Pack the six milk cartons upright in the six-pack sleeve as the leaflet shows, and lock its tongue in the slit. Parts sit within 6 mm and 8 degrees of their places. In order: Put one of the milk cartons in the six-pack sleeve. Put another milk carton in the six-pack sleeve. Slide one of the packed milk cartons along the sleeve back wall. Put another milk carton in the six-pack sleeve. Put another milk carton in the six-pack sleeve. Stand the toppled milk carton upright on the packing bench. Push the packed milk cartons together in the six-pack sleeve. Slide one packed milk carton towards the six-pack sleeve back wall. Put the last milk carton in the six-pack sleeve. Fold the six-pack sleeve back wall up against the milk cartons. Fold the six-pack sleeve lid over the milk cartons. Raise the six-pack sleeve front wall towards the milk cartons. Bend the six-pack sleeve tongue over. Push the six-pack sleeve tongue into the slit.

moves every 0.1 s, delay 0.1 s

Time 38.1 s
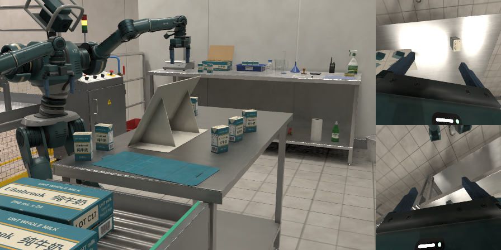C514 R361569685501600499567500574110e308538637 L489545796501600498565501576110e427500758

hold
R501499500500499499500
R503498500499498498500e498495500
R505497500498497496500 Le500500500
R507496499498496494500
R508495499498495492500e493493500
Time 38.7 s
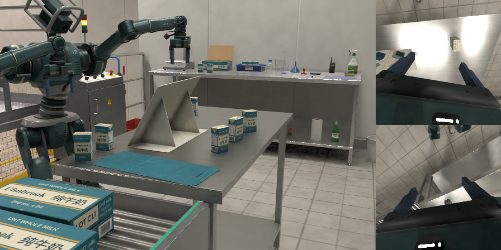C514 R363568685506600498564498577110e307536637 L490545796501600498565501576110e427500758

R510495499498493490500 Le500501500
R512492499497492489500e494498500
R514490500496491487500 Le500496498
R514492500496491486500e494504499
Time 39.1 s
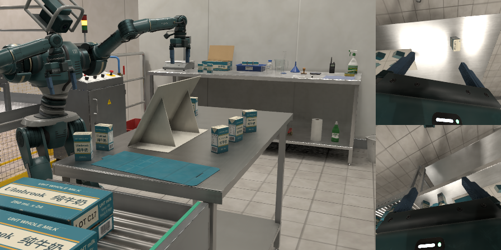C514 R366566684519598496557493582110e305534637 L490545796501600498565501576110e427500758

R515489499496490486500 Le500497499
R515492499496490486500e491505500
R515490499496490486500
R515487500496490486500
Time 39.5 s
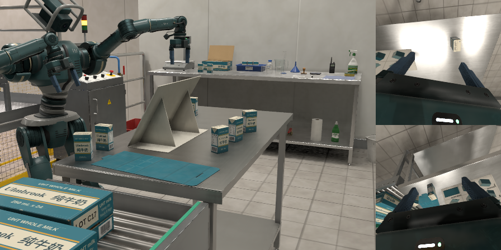C514 R373562684541591495540487591110e301536637 L489546796501600498565501576110e427500758

R515489501496490486500
R515490500496491486500
R515489500496491486500
R514489501496490486500
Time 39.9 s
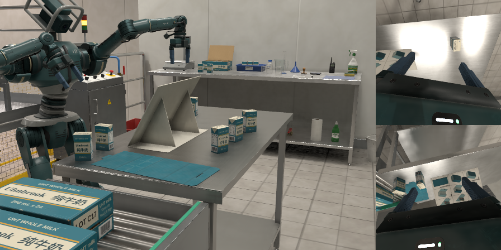C514 R379558684557582497526486596110e298537637 L489545796501600498565501576110e427500758

R514489501496490485500
R514489500496490485500
R514489500496490486500
R514489501496490486500
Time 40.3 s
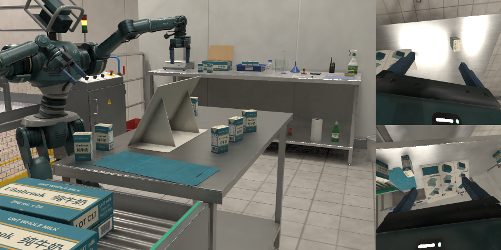C514 R385553684575566503507488599110e292541637 L489545796501600498565501576110e427500758

R513488502496491486500
R512489502496491487500
R511490501496492488500
R510492500497493490500
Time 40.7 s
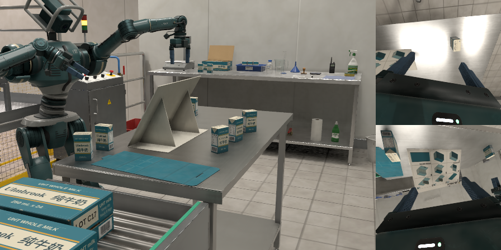C514 R391548685586551511491494599110e288545637 L489545796501600498565501576110e427500758

R508493500498494492500
R506495500498496493500
R504496501499497495500
R503498501499498497500
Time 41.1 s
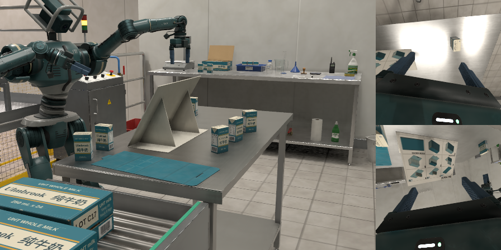C514 R394546685590541516483499599110e287547638 L489545796501600498565501576110e427500758

hold
hold
hold
L501502501501502500500
L502505502501505500500
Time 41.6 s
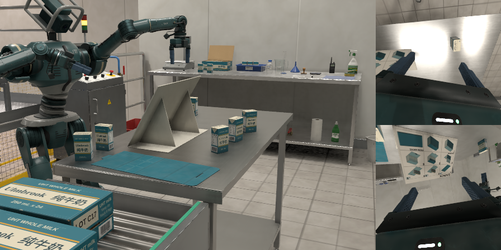C514 R395545685590539517482500598110e287547638 L489545796501600498565501576110e427500758

L503509503502507501500
L503512505503509501497
L504515506504512501500
L505517507504514501500
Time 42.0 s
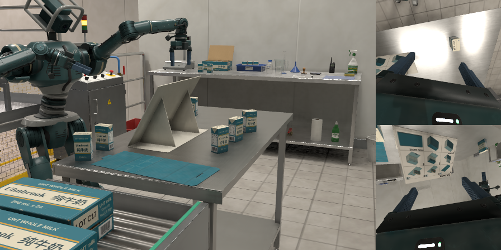C514 R395545685590539517482500598110e287547638 L490549798500600501572499569107e428502758

L506519508505516501500
L507520508505517501496
L507520508505517501500
L507521508505517501500
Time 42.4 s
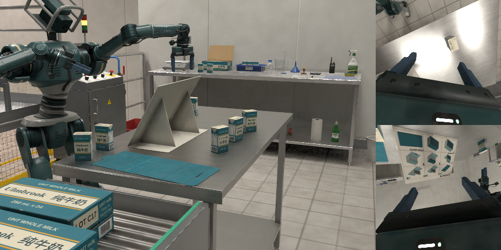C514 R395545685590539517482500598110e287547638 L493558802499600509588497548103e431507757

L507521508505517501500
L507521508505517501496e503507498
L507520507505517501500
L507520508506518501500
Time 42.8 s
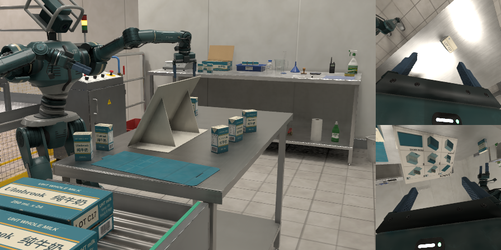C514 R395545685590539517482500598110e286546638 L496567806501599516597496524099e433510757

R500500500 L507521508506518501500
L507520507505517501496
L507520507505517500500
L507520508505517500500
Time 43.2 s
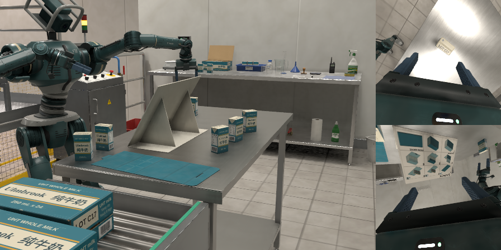C514 R395545685590539517482500598110e286546638 L499575809504597523600496498095e434515756

L507519507505516501500
L507517507505515501500
L506515506504513501500
L504512505503510500497
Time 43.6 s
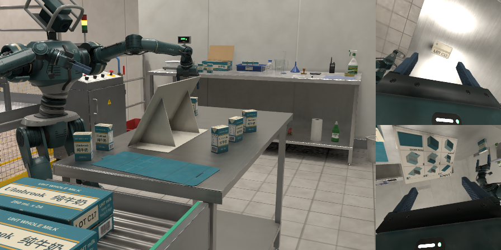C514 R395545685590539517482500598110e286546638 L502583813509595529597499475095e435519756

L503509503502508500500
L502506502502506500500
L502503501
hold
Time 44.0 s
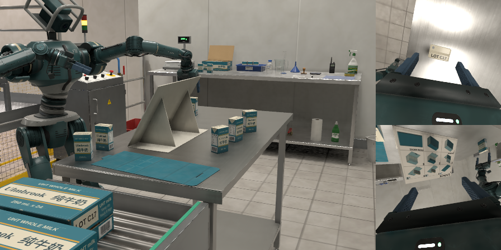C514 R395545685590539517482500598110e286546638 L503587815511595531593500464092e436520756

L500500500
hold
hold
hold
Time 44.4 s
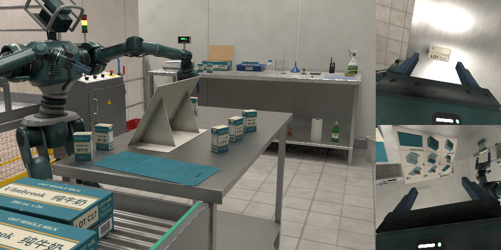C514 R395545685590539517482500598110e286546638 L503587815512595531593500464092e436520756

L501507502500500500503
L503515504500500500494
R500500500 L504524507
L505528508500500500493e509512509
L505530509
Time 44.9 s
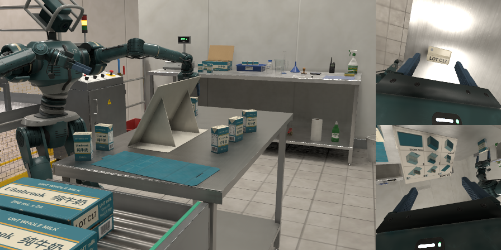C514 R395545685590539517482500598110e286546638 L504594817511595531593500465082e438524758

L505529508
L504525507
L503519505
L501510503
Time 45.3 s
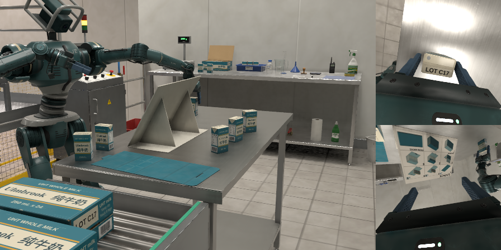C514 R395545685590539517482500598110e286547638 L506605820511595531593500465082e441529761

L500503501500500500503
hold
hold
L500500500500500500495
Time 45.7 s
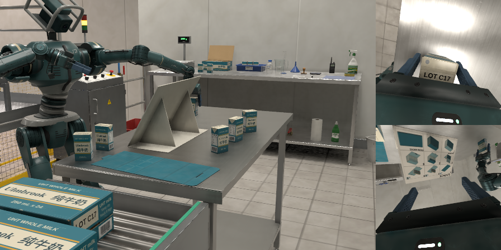C514 R395545685590539517482500598110e286547638 L506607820511595531593500464085e442531762

hold
hold
hold
L500500500500500500496
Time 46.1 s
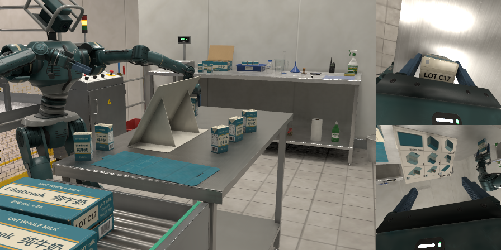C514 R395545685590539517482500598110e286547638 L506607820511595531593500464080e442531762

hold
L500500500500500500496
hold
L500500500500500500496
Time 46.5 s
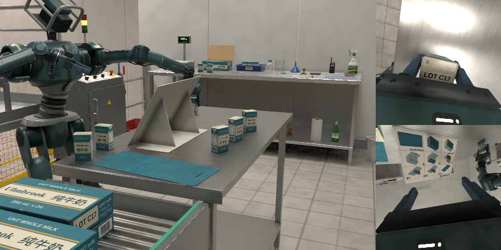C514 R395545685590539517482500598110e286547638 L506607820511595531593500464072e442531762

hold
L500500500500500500496
hold
L500500500500500500496
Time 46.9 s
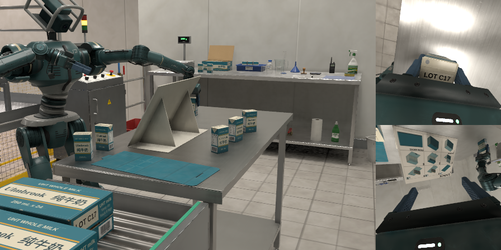C514 R395545685590539517482500598110e286547638 L506607820511595531593500464063e442531762

hold
L500500500500500500496
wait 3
Le501496502
Le502491505
Le502488507
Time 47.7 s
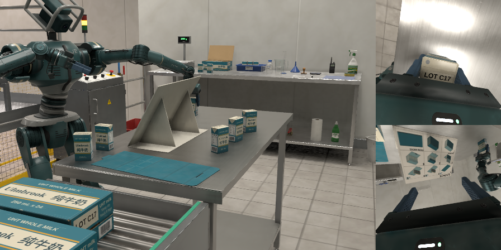C514 R395545685590539517482500598110e286546638 L506607820511595531594500465063e442530762

Re498498500 L500498500
L500493500
L501486500
L500481500
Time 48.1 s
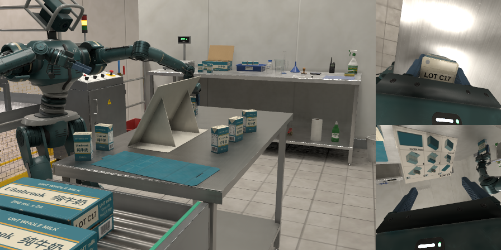C514 R395545685590539517482500598110e286546638 L506605820511595530594500465063e442525764

L499476499500501500500
L497475497500502500500
L495476494500504500500
L493477492500506500500
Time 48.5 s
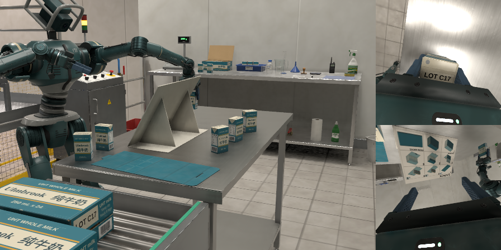C514 R395545685590539517482500598110e286546638 L505596820512595530593500463063e440521763

L490479489500508500500
L486482486500510500500
L482485482500513501500
L478488478500516501500e475474487
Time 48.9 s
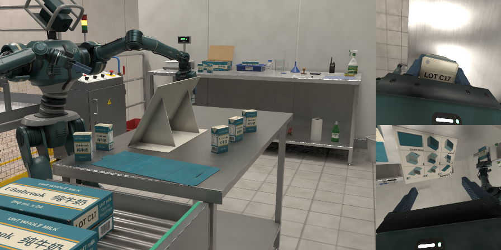C514 R395545685590539517482500598110e286546638 L500588814516595528585500448063e433510757

L476490476500518500500
L475491475500518500500
L475491475500518500500
L475491474500518501500
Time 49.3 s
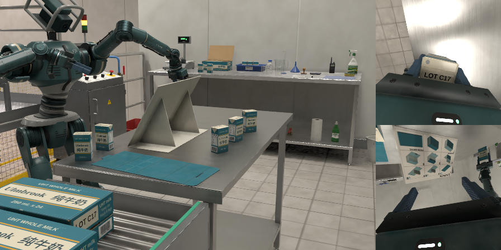C514 R395545685590539517482500598110e286546638 L491584805523595523571500430063e424502753

L475491474500518501500
L475491474500518500500
L475491475500518500500e471476501
L475491475500518500500
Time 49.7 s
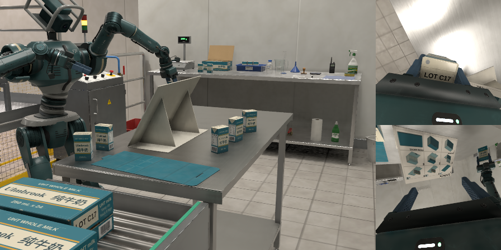C514 R395545685590539517482500598110e286546638 L480580793528594516547501412063e408489750

L475492474500518500500
L475493474500518501500
L475494474500518501500
L475495474499518501500e475480513
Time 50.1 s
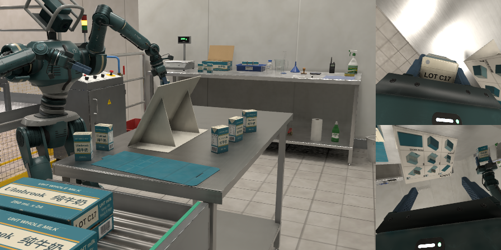C514 R395545685590539517482500598110e286546638 L470577781531595508522501402063e395482750

L475497473499518500500e477478518
L475497472499518500500
L479498477500515500500e480493504
L489499488500508500500
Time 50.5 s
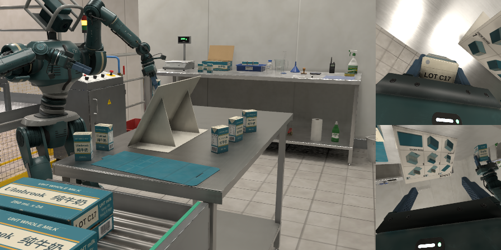C514 R395545685590539517482500598110e286546638 L461576770533594500497501400063e386476755

hold
hold
hold
hold
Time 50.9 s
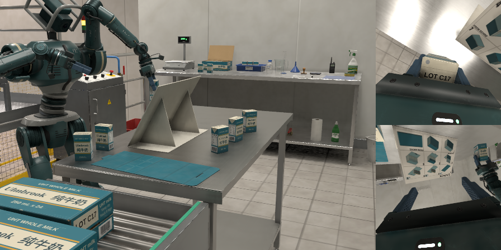C514 R395545685590539517482500598110e286546638 L460577770533595499495501400063e385475755

hold
B501498501
B503495502
B505491503
B507488505
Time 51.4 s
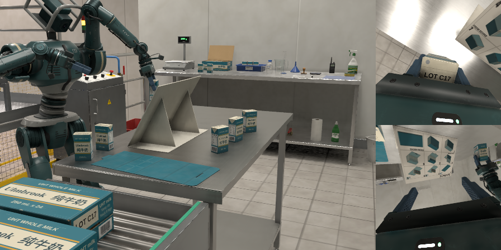C514 R395545684590540517482500598110e286546637 L460577769533595499495501400063e385475754

B509484507
B511480508
B513477509
B515474511
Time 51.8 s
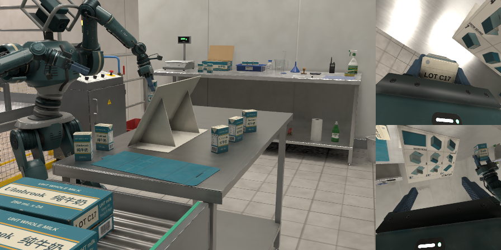C514 R395545676590539519479500598110e288546626 L458577762533595500498501400063e383475746

B517471512
B518469513
B519467513
B520465514
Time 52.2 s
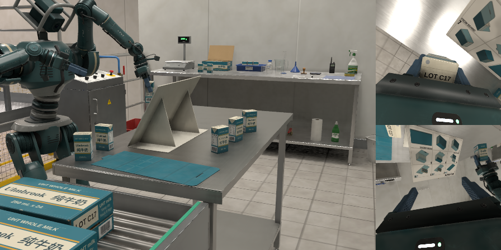C514 R395545666589539522476500597110e289546614 L455577754533595501501501400063e382475736

B521463515
B522462516
B523461516
B523461516
